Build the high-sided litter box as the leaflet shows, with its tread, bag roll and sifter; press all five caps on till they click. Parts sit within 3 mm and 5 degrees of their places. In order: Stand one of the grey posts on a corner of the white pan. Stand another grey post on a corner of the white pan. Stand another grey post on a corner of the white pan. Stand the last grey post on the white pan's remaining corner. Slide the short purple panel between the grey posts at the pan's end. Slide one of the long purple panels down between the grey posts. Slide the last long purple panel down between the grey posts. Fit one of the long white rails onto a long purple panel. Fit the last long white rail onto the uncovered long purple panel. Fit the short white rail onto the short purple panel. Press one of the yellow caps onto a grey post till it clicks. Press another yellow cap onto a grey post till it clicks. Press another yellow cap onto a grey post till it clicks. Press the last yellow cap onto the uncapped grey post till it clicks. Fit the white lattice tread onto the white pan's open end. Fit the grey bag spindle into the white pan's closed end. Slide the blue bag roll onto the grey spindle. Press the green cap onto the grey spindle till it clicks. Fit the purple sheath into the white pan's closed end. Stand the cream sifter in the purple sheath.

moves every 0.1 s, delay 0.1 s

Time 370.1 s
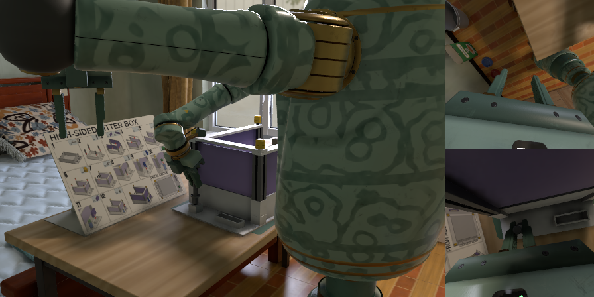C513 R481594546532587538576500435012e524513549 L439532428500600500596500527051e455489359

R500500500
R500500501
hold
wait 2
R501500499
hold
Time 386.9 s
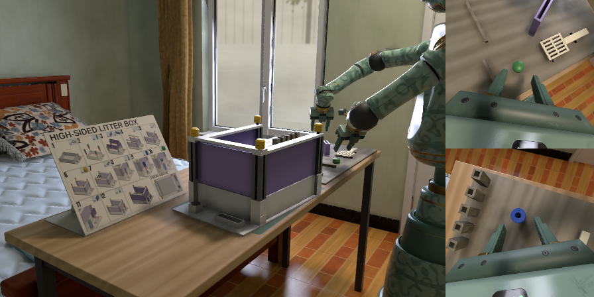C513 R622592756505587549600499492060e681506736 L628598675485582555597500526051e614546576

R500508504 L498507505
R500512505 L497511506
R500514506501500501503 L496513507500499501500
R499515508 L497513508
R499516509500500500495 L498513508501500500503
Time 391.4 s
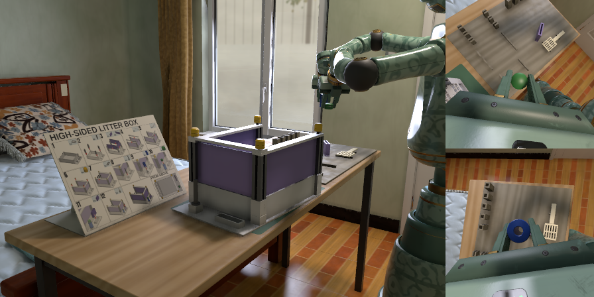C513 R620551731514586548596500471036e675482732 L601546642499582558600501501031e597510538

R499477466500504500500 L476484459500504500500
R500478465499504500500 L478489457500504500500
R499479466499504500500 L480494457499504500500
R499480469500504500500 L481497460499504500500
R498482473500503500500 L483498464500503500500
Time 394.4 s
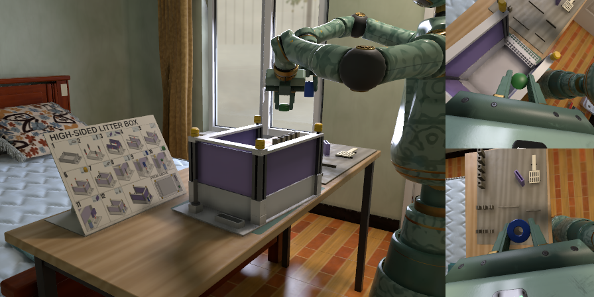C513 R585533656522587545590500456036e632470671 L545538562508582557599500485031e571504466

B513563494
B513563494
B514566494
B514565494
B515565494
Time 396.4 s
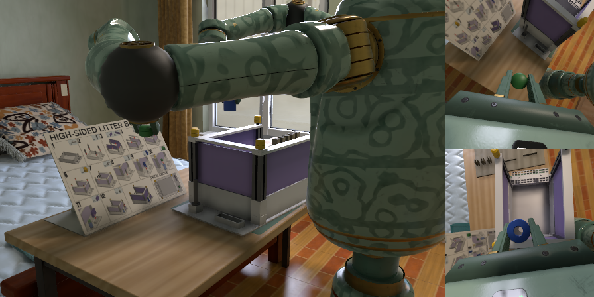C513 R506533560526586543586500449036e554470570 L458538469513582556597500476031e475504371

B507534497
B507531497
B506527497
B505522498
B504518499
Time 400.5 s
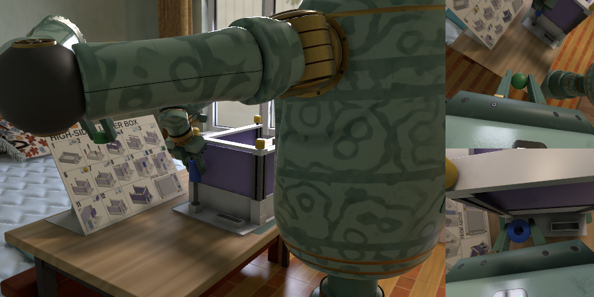C513 R481584547527587543585500447036e528505547 L441538453514582556597500475031e456504354

R501505500
R501505500
R501505500
R501505500
R501505500
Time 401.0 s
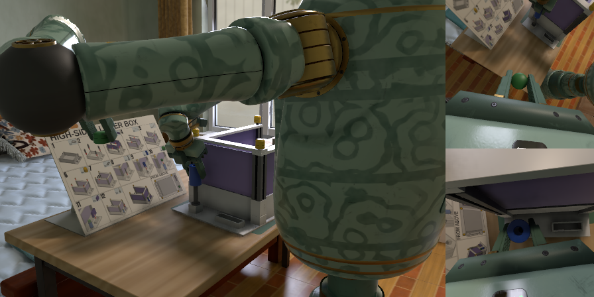C513 R481587547527587542585500447036e528507546 L441538453514582556597500475031e456504354

R501505499
R500505499
R500505499
R500505500
R501505500
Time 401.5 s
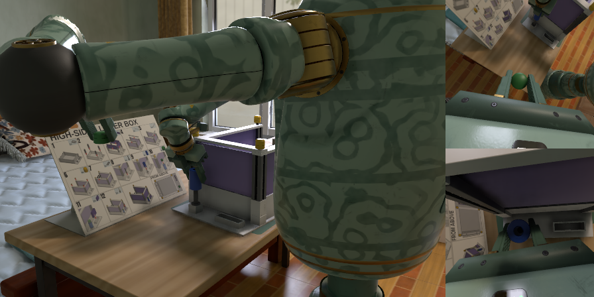C513 R481590547527587542585500447036e527509546 L441538453514582556597500475031e456504354

R501505500
R500505499
R500504499
R501504500
R501505501
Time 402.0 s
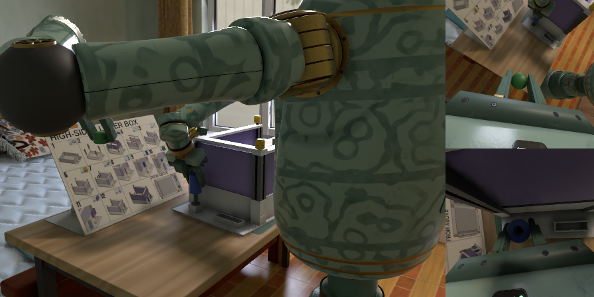C513 R481593546527586543585500447036e527511545 L441538453514582556597500475031e456504354

R501505500
R500505499
R500505500
R501505500
R501505500
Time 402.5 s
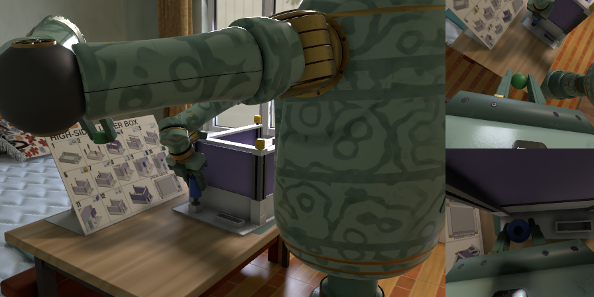C513 R481596547527586543585500447036e527514544 L441538453514582556597500475031e456504354

R500504500
R500504500
R500505500
R499505500
R499505500
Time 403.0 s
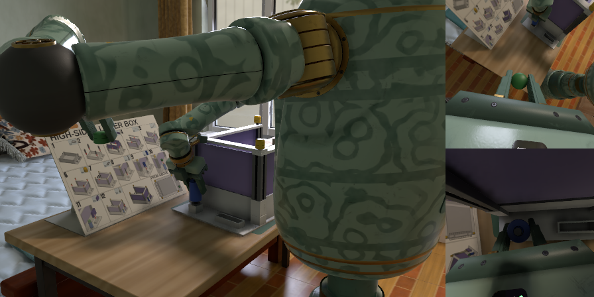C513 R481599547527587543585500447036e527516543 L441538453514582556597500475031e456504354

R500506500
R500505500
R500504500
R500499500
hold
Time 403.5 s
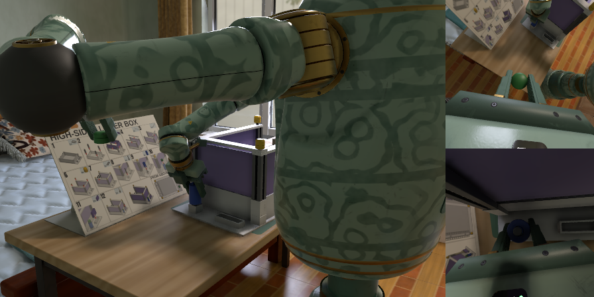C513 R481601547527586543585500447036e527517541 L441537453514582556597501475031e456504354

hold
hold
hold
hold
R501500499
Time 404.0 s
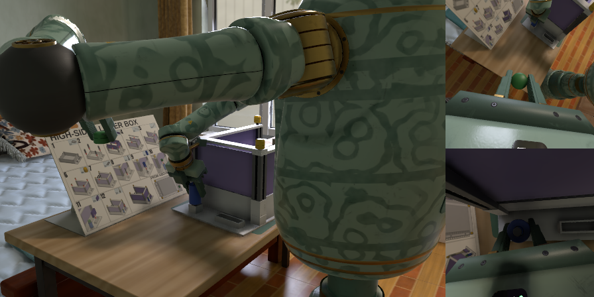C513 R481601547526587543585500447036e527517542 L441538453514582556597500475031e456504354

R502500499500500500522
hold
R501500500
hold
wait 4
R497490496
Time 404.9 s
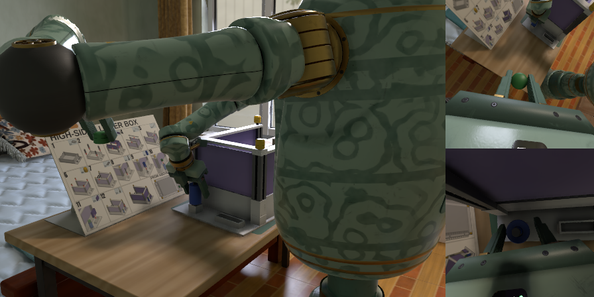C513 R481602546527587543585500447058e527517542 L441538453514582556597500475031e456504354

R494479491
R492468488
R491461487500500500497
R493457489
R495456492
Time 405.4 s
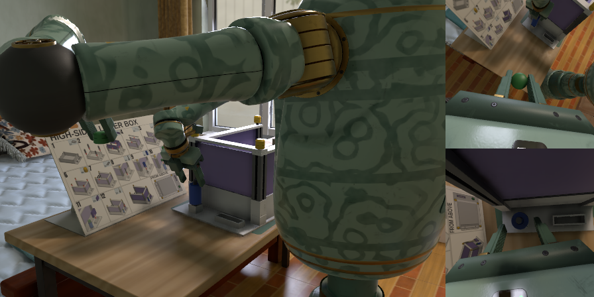C513 R478589542526587543585500447055e524508542 L441538453514582556597500475031e456504354

R498454494
R499453495500501500496
R498451496
R498451498e503471500
R502453504498501500500
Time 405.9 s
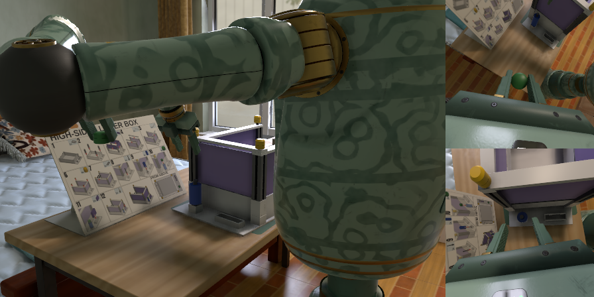C513 R476566539526587543585501447051e524491543 L441538453514582556597500475031e456504354

R507457511496501502496
R515462516495501503500
R521465520494502503500 L502500502
R523469522493502504500 L506503510
R524472523493502504500 L511508519
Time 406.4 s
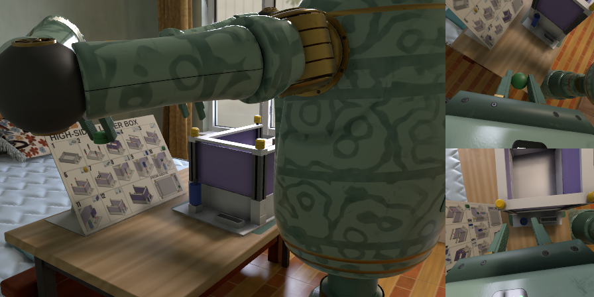C513 R481540545523591535584500445047e535476552 L441538453514582556597500475031e456504354

R527479525494503504500 L515514530
R530486527494503504503 L517518538
R533493529493502504500 L519519540
R535497529493502503495 L519520538
R533500526495502503500 L519519537
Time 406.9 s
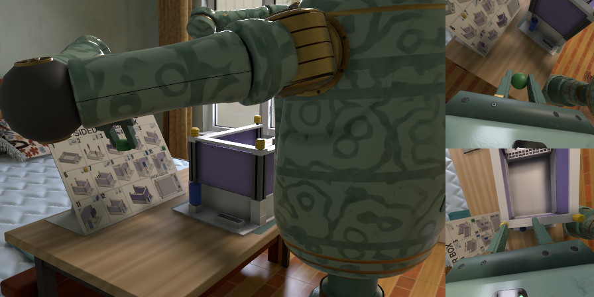C513 R497530559515596523582501442050e559473565 L449546470515582556597500474031e451509368

R530502522495502503500 L519519538
R523502518496501502500 L519519540
R516501513497501501500 L519519540
R508500506 L519519539
R503500501500500500500 L519520537
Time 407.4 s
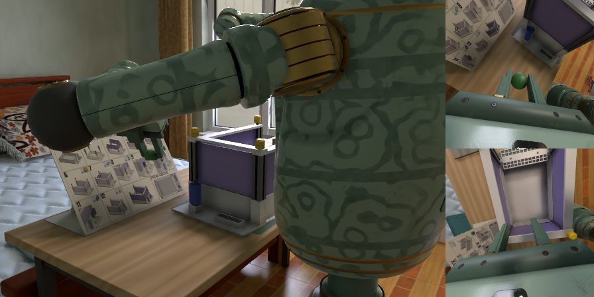C513 R511531570511598514580500440045e577476571 L460557492515582556597500474031e448517389

L519520538
R500499500 L518519539
L516518541
L514517541500500501500
L513517541
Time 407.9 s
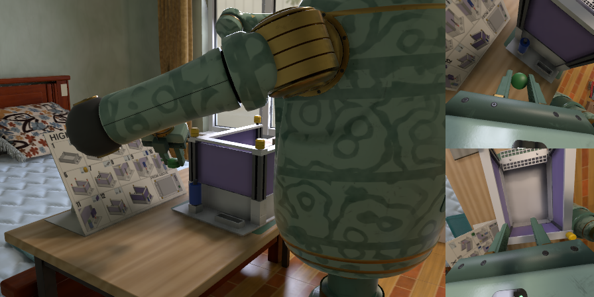C513 R512531570511598514580500440045e578476571 L470568513515582556597500474031e453524411

L513517541
L514517540
L515517538
L512517534
L508517528
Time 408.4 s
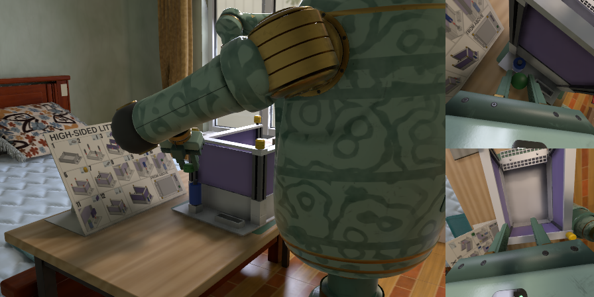C513 R512531570511598514580500440045e578476571 L478578535515582555596500474031e464529433

L505515521
L503511513
L500506506
hold
L500500500
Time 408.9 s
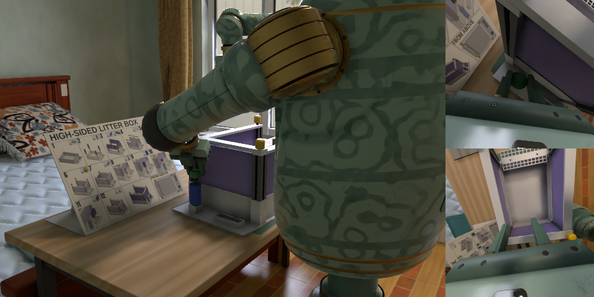C513 R512531570511598514580500440045e578476571 L481585546514582556597501474031e474530443

hold
hold
L499500501
hold
L499501501
L500501502
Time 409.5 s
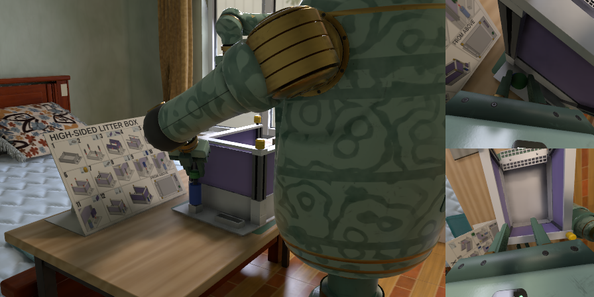C513 R512531570511598514580500440045e578476571 L480585546514582556597501474031e474530444

L500502502
L500502501
L500501500
L500500500
hold
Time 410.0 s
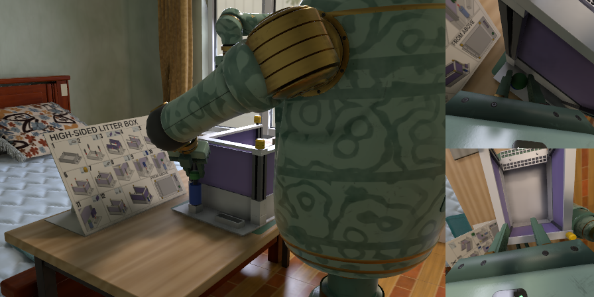C513 R512531570511598514580500440045e578476571 L480586547514582556597501474031e475530445

hold
hold
L501500499
L501501498
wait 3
L501500499
L501501498
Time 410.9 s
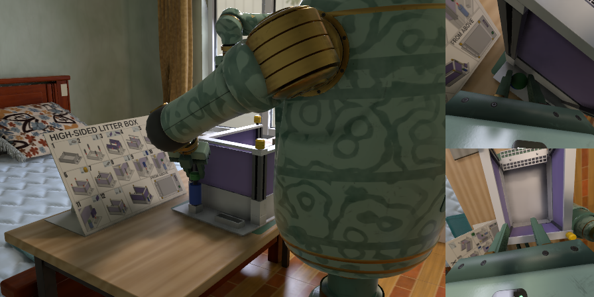C513 R512531570511598514580500440045e578476571 L480587547514582556597501474031e475531444

L500501498
L500501499
L500501500
L500502500
hold
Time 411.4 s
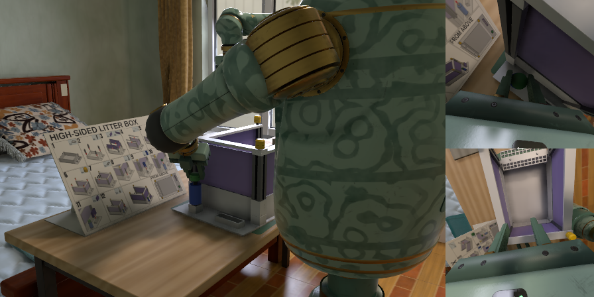C513 R512531570511598514580500440045e578476571 L480587546514582556597501474031e475531444

L500502500
hold
L500503499
hold
L500500500
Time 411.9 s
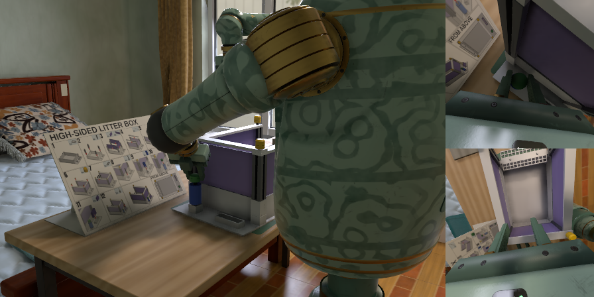C513 R512531570511598514580500440045e578476571 L480588546514582556597501474031e476532444

L500500500
L500501500
L500501500
L500501500
L501501500
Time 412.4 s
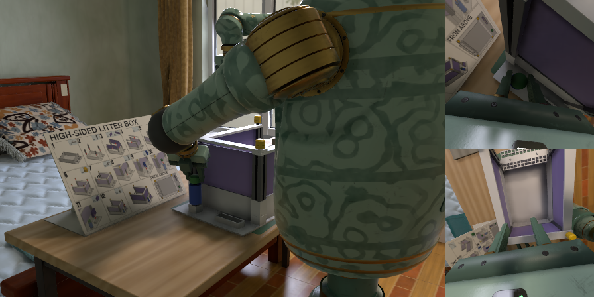C513 R512531570511598514580500440045e578476571 L480589547514582556597501474031e476532445

L501502500
L500502499
L500502499
L500503499
L500504499
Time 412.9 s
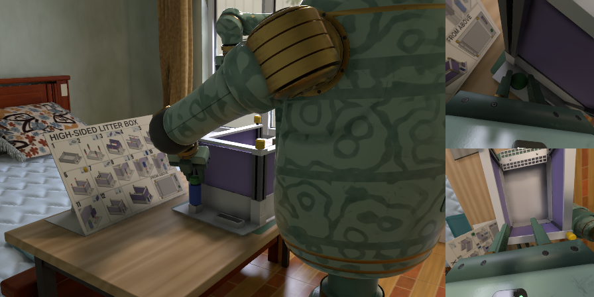C513 R512531570511598514580500440045e578476571 L480590547514582556597501474031e477532445

hold
R500500500 L500505499
L500506499
L501506499
L501506499
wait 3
L500505499
L500504498
L500502498
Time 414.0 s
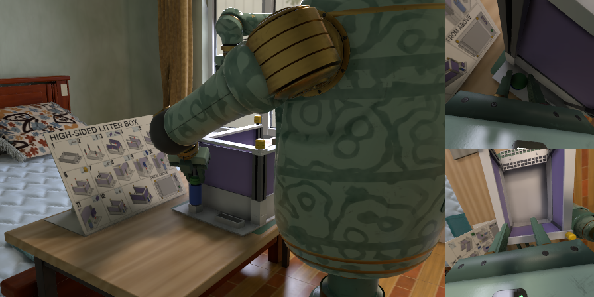C513 R512531570511598514580500440045e578476571 L480590547514581556597501474031e477532445

L501501498
L500500498
L500499498
L500498499
L500496499
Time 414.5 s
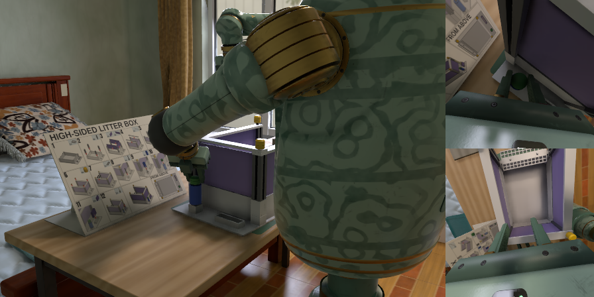C513 R512531571511598514580500440045e578476571 L480590546514581556597501474031e476533444

hold
hold
hold
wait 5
L500501499
hold
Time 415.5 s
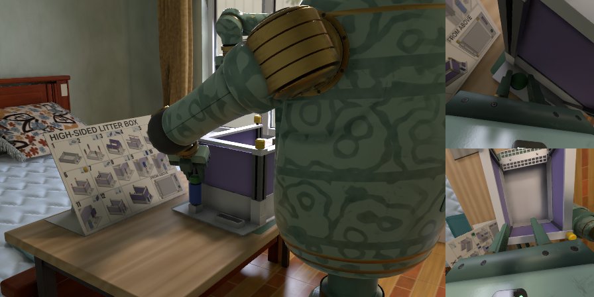C513 R512531570511598514580500440045e578476571 L480589546514582556597501474031e476532444

L501501499
L501501499
L501501499
L500501499
L500502499
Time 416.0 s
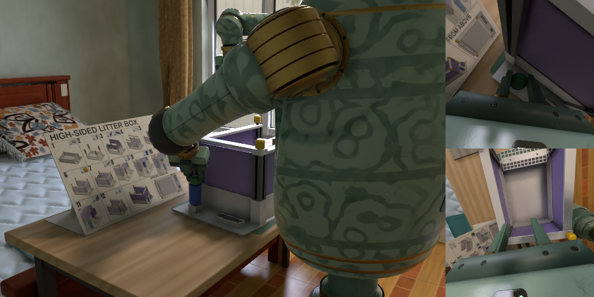C513 R512531570511598514580500440045e578476571 L480590546514582556597501474031e476533444

hold
L500499500500500500500
hold
hold
hold
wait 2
